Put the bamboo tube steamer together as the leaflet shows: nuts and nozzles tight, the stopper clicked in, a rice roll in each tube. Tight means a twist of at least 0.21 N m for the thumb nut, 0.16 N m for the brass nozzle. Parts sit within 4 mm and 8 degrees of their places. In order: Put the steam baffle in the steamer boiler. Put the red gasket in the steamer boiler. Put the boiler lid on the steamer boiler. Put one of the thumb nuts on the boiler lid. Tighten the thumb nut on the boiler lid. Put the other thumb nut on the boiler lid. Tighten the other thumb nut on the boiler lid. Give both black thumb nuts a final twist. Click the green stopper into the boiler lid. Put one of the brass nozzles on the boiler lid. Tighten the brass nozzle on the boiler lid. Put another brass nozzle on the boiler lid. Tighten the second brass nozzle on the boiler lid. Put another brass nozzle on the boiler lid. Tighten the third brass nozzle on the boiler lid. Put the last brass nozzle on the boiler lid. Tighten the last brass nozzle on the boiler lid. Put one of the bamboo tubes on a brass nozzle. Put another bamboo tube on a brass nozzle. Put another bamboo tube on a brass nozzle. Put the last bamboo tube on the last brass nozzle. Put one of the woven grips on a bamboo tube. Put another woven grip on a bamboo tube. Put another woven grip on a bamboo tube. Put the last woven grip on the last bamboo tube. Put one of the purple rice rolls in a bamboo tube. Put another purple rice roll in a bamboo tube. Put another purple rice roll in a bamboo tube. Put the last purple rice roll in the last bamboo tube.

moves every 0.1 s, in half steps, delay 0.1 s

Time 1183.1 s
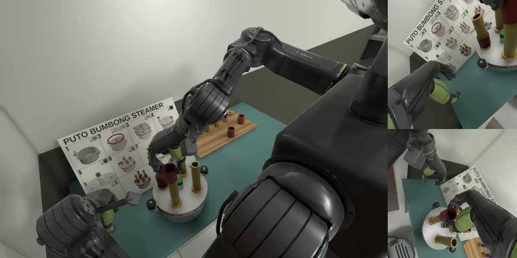C538 R478600334500600499402500521030t515524625i524569626m506569626r490543556l478542551e541544397 L438626315500600500536500407041t515481624i523425625m506425625r490460566l478461560e484633266

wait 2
R504498500
R504500502
hold
R504502500
R504502498
R504504498
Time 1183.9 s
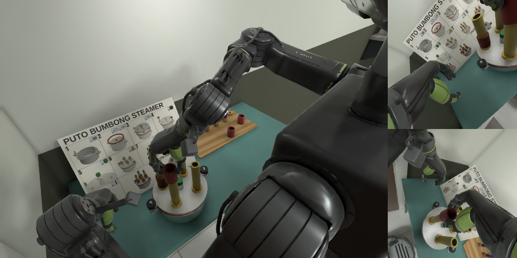C538 R478601335500600499402500521030t515524625i524569626m506569626r490543556l478542551e541544397 L438626315500600500536500407041t515481624i523425625m506425625r490460566l478461560e484633266

R502504500
R502506500e500498498
R504508500
R504510500
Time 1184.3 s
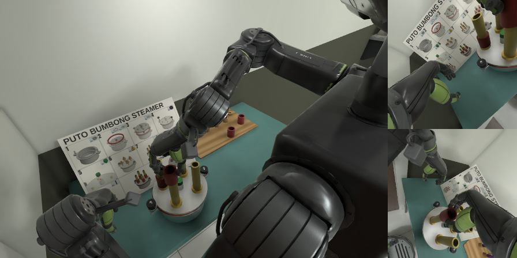C538 R478602334500600499402500521030t515524625i524569626m506569626r490543556l478542551e541545397 L438626315500600500536500407041t515481624i523425625m506425625r490460566l478461560e484634266

R504510500t500510498i499494499
R504510500
R504508500e496518502
R502508500
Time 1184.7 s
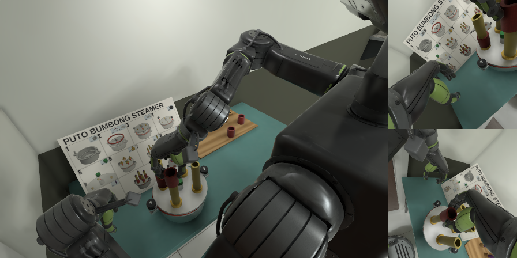C538 R478605334500600499402500521030t514524625i524569626m506569626r490543556l478542551e540546397 L438625315500600500536500407041t515481624i523425625m506425625r490460566l478461560e484634266

R502510500e494528504
R502510500
R502510500
R504512500
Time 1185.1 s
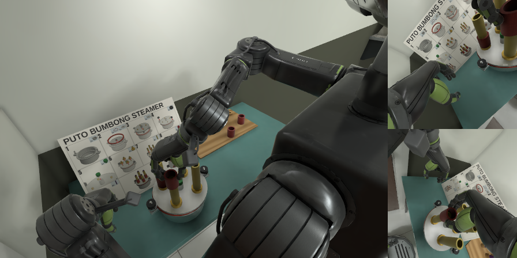C538 R478607335500600499402500521030t514524624i524569626m506569626r490543556l478542551e539551398 L438625315500600500536500407041t515481624i523425625m506425625r490460566l478461560e485633266

R504510500
R504508500
R504508500e498522500
R504508500
